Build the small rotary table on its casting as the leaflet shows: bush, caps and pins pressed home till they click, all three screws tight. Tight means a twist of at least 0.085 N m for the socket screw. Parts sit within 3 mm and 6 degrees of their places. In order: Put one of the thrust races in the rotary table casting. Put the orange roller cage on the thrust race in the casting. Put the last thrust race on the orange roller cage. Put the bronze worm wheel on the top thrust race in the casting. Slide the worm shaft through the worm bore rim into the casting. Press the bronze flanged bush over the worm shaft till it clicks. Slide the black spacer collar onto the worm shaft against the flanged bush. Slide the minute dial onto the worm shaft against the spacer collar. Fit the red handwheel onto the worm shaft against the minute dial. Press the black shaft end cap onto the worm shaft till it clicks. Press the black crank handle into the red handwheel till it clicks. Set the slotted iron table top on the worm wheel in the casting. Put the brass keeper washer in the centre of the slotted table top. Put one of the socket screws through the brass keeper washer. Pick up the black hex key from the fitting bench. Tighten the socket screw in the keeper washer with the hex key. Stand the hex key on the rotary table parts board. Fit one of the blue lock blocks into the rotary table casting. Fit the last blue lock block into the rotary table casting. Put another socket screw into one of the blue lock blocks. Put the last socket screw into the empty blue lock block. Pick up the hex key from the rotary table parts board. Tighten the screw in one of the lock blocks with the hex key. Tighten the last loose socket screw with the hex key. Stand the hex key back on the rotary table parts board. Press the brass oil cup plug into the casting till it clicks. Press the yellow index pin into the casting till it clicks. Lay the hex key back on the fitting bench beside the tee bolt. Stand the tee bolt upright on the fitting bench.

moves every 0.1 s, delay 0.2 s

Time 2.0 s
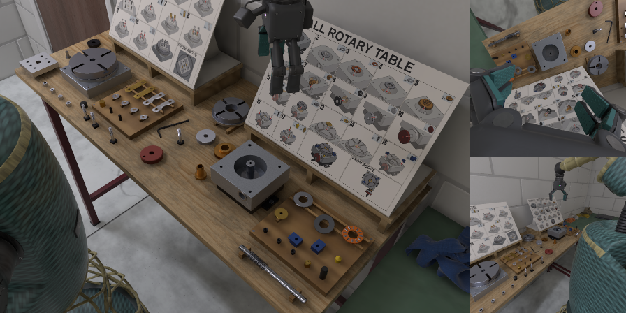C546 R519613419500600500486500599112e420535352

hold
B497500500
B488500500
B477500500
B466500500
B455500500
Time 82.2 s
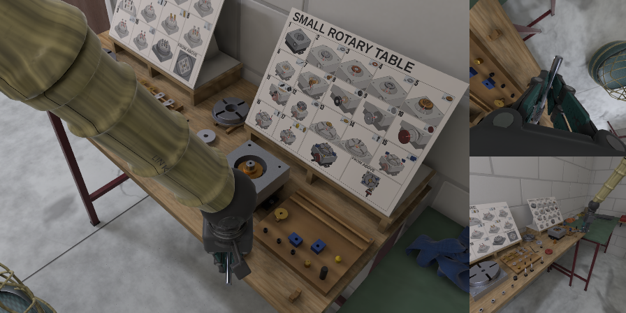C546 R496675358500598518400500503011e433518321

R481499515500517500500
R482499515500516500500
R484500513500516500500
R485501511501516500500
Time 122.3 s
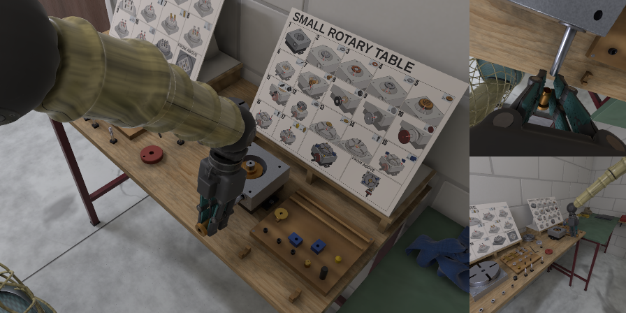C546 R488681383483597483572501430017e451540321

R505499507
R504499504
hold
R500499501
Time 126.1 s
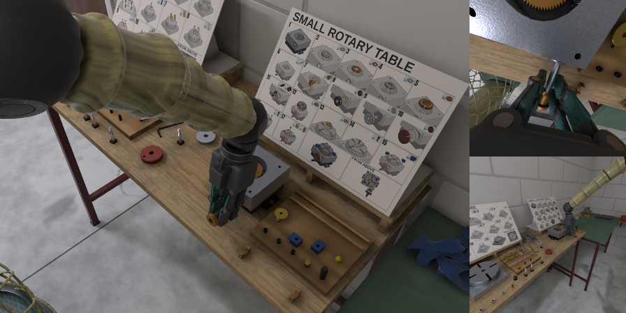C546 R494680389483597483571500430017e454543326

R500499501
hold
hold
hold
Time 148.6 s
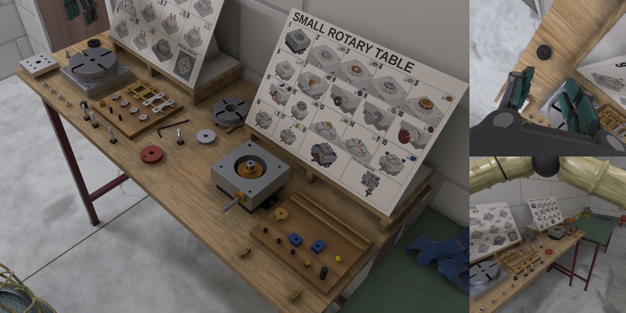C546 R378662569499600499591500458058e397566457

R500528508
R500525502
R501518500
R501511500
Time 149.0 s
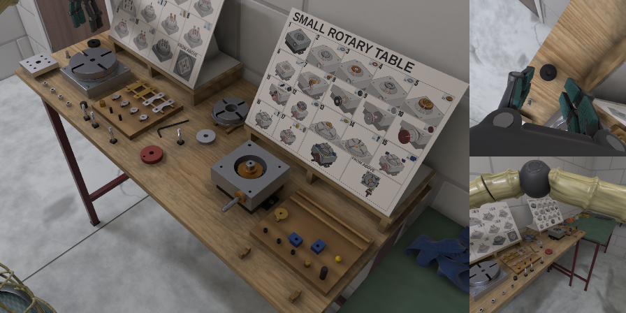C546 R377675578499600499591500458058e391581465

hold
hold
hold
R501500499
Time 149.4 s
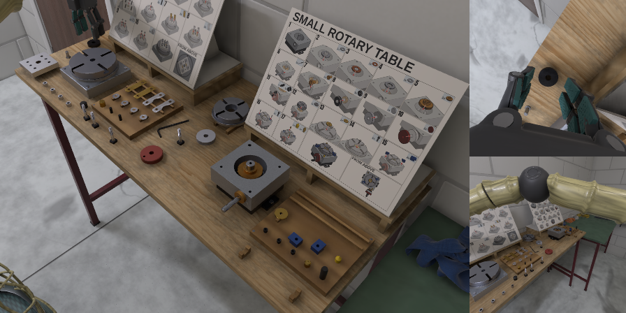C546 R377681578500600500591500458058e391584465

hold
hold
hold
hold
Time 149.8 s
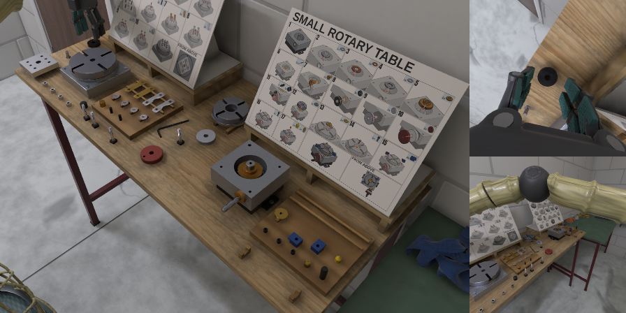C546 R377681578500600500591500458058e392584465

hold
R500501500
R499503501
R499507501
R499510502
R500512501
R500513501500501500500
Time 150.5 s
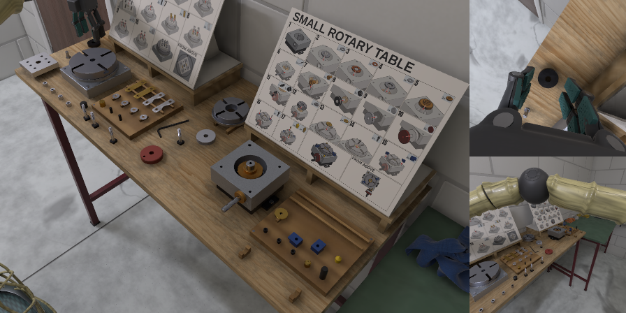C546 R377683578500600500591500458058e391585465

R500512500
R499511500
R499507500
R499504501
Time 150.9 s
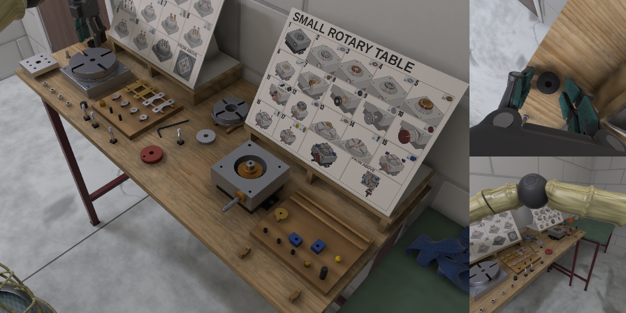C546 R377688579500600500590500457058e391589466

R500502500
R500501500
hold
hold
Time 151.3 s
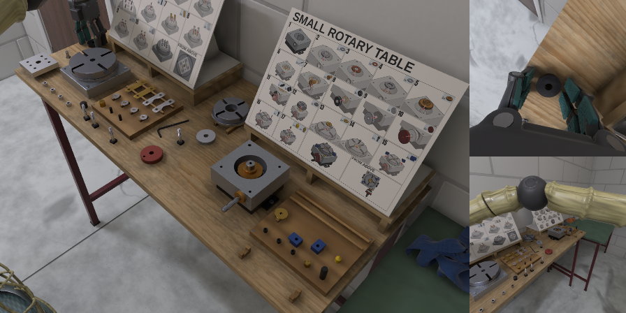C546 R377690579500600500590500457058e390591467

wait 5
R500500500500500500475
hold
hold
hold
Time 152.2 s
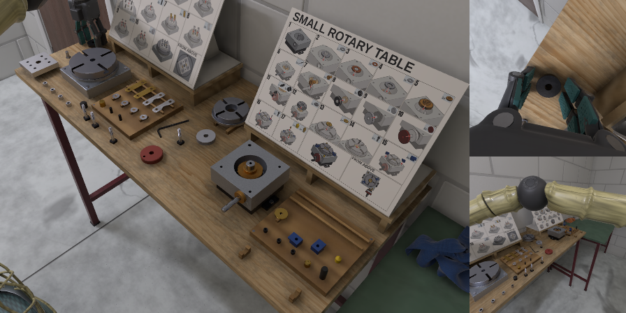C546 R377690579500600500590500457054e390591467

hold
hold
R500499499500500500490
hold
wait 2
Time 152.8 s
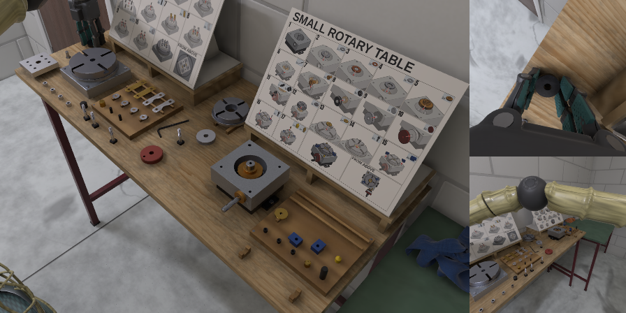C546 R377690579500600500590500457041e390591467

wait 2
R499495500
R499489500
R500480500
R500472500
R500467500
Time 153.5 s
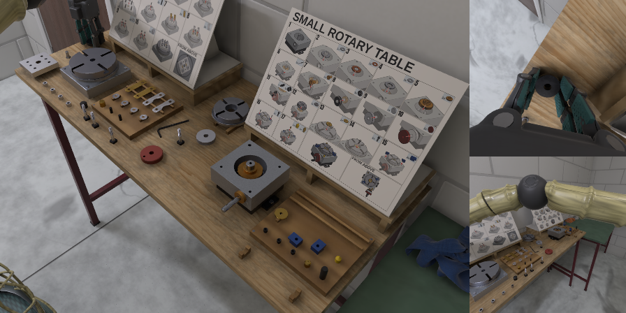C546 R377688579500600500590500457041e391590466

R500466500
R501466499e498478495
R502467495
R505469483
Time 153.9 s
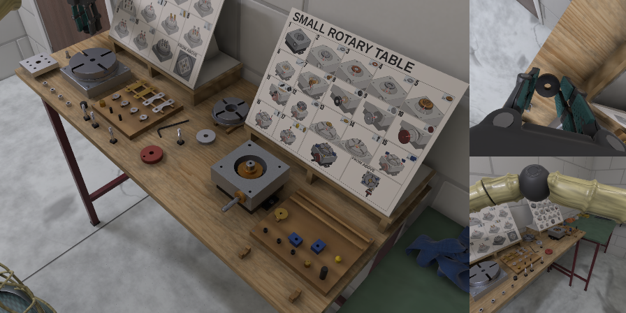C546 R377675579500600500590500457041e391582465

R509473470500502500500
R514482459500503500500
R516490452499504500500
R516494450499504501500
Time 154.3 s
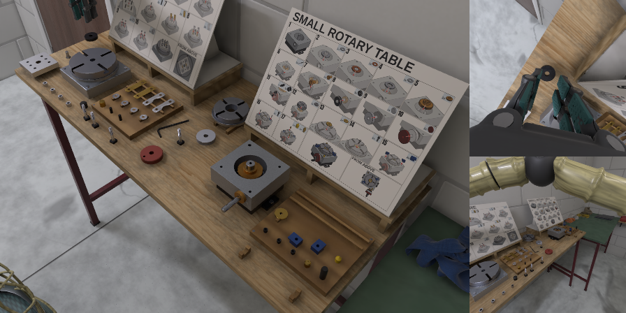C546 R379662572500600501590500456031e396568458

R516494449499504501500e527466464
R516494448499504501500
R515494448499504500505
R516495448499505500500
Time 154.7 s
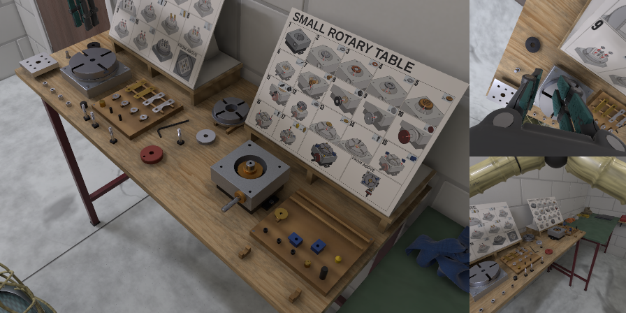C546 R386658551500600501587500451031e409552443

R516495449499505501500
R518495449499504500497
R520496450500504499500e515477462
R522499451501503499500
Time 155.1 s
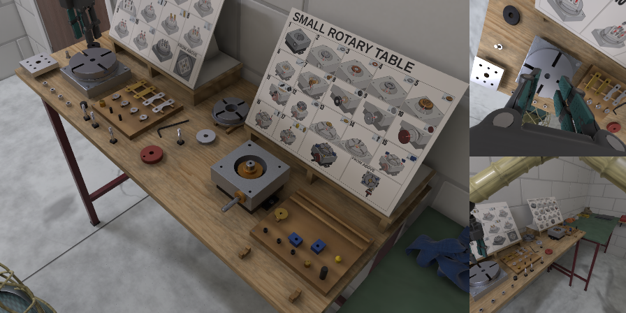C546 R393656529500600501584501445036e419539426

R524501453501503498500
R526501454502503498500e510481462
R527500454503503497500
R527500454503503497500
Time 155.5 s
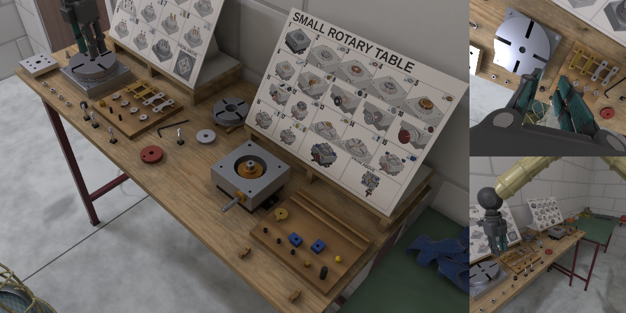C546 R402655507503600503581500441033e426530409

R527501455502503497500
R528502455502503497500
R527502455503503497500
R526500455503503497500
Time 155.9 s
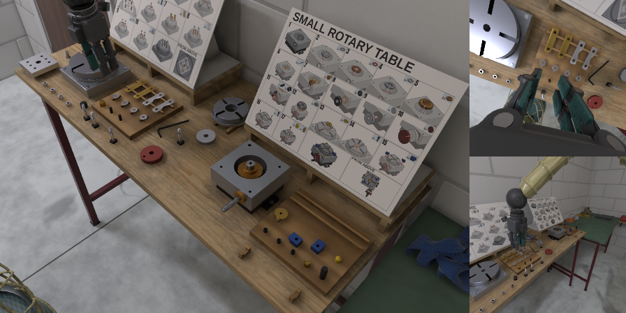C546 R415655487507599508578500437033e429522391

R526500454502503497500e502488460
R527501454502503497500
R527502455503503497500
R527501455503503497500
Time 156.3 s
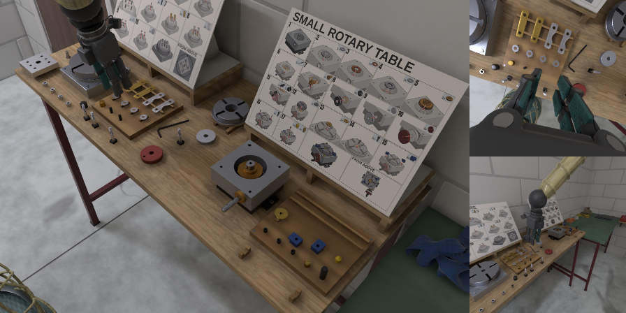C546 R427656467511599513575500434033e432517373

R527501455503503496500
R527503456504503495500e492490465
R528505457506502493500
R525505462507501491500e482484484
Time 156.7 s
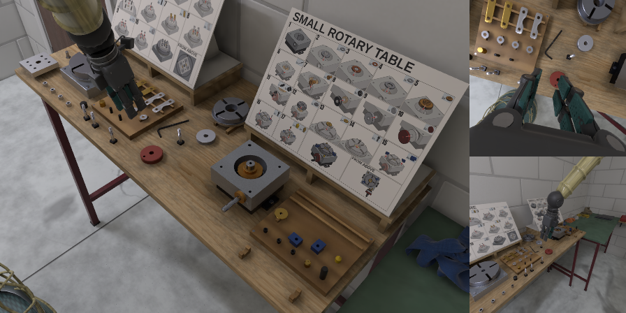C546 R439657448516597518572501431033e433515354

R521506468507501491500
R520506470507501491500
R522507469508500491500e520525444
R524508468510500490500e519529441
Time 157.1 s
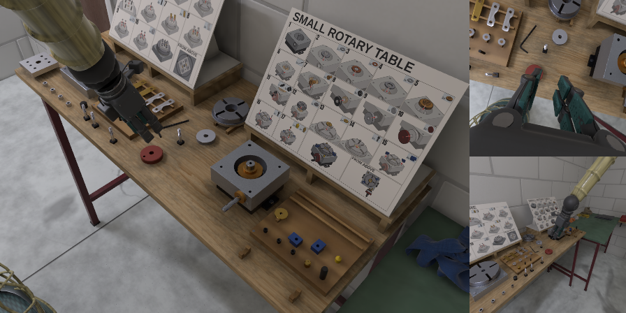C546 R449659431527592528571500429033e428510342

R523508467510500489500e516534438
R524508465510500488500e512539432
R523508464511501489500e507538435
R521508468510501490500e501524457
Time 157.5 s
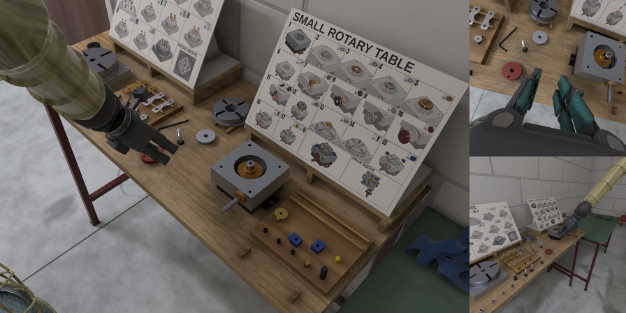C546 R460663417539583540571500430033e436523316

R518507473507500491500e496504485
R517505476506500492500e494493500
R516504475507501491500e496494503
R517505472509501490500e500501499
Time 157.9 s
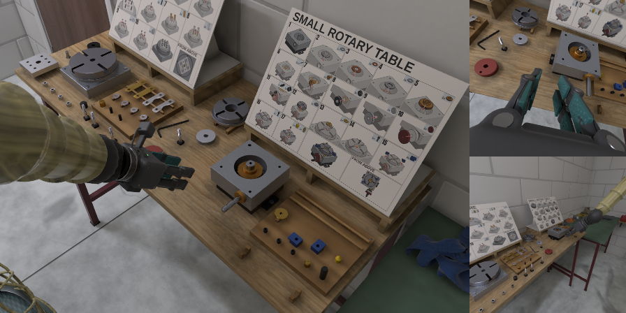C546 R469667402550569552571501430033e437533297

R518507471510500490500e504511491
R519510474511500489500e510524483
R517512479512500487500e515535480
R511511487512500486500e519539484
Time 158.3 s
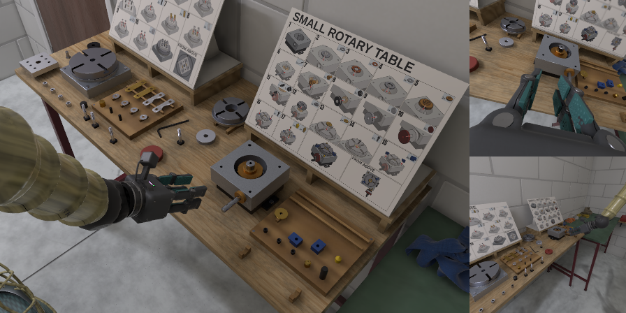C546 R477669390559555559571500430033e436533295

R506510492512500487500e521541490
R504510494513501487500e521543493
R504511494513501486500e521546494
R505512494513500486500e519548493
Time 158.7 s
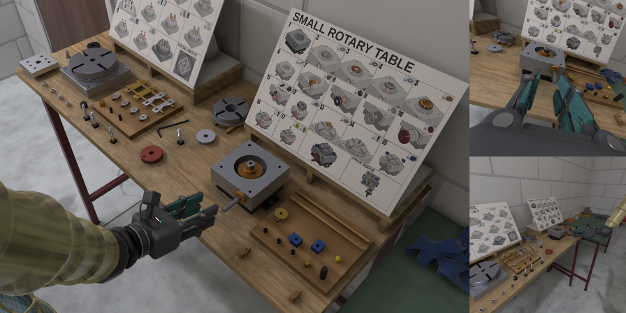C546 R482674383566532568571500430033e443549289

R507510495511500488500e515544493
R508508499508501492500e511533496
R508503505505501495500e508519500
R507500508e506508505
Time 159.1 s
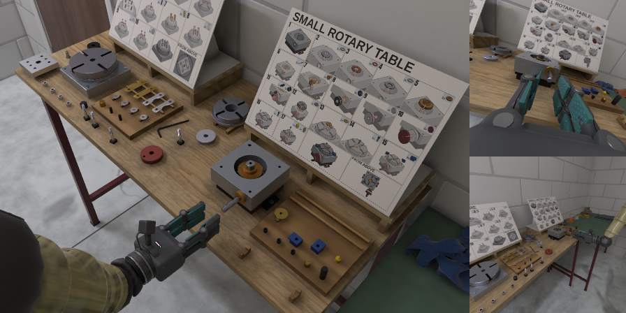C546 R485679380570506571571500430033e451567286

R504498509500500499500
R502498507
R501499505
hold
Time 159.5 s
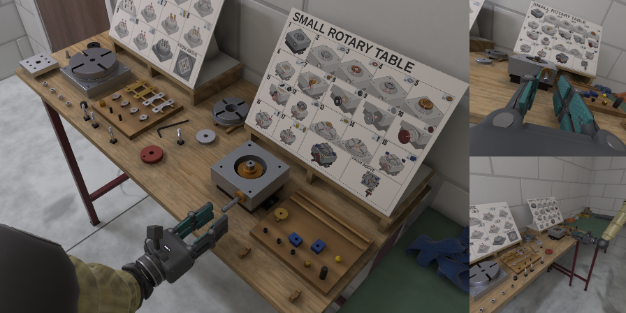C546 R488680383571499571571500429033e454572288

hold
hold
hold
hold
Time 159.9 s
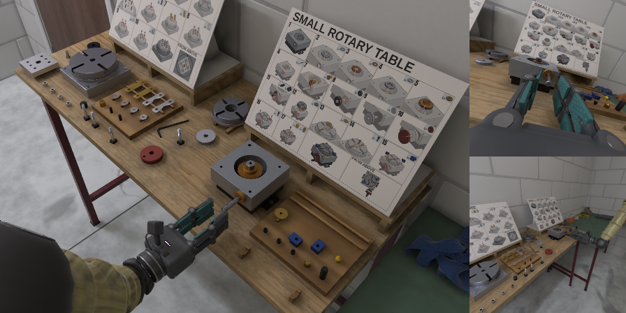C546 R488679384571499571571500429033e454573287

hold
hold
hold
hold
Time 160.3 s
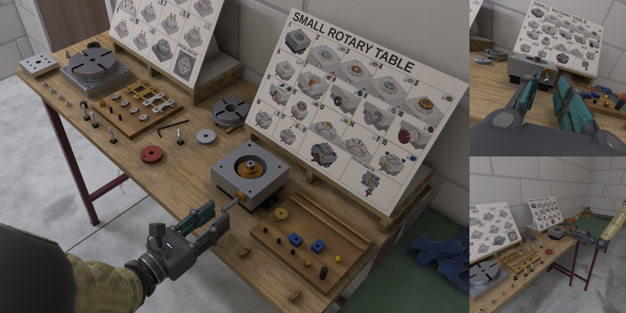C546 R489680384571500571571500429033e454573287

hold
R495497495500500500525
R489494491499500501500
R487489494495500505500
